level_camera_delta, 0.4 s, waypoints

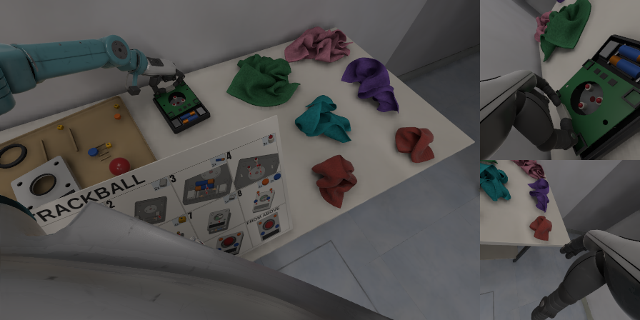R 499 380 105, 0 100 0, 34 0 94, 96, tips 15 -12 123, 21 106 124, 4 106 125. L -232 530 578, -8 98 19, -82 5 -57, 16, tips 19 -25 107, 19 -67 108, 7 -45 63. Base. Head 20 60. Camera 569, 0 87 50, 100 0 0

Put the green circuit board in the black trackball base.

R500501500 L500504500500500500486t500484492i502516492m500500500 B501500500 E500500
